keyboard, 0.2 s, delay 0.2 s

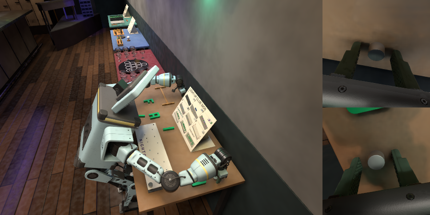R 310 1002 574, -1 100 -1, -27 0 96, 47. L 199 999 1420, 25 97 7, -26 0 97, 47. Base. Camera 1018, -1 62 78, 100 2 0

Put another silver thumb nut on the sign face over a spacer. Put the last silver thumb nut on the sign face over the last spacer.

R> x44 L> x46
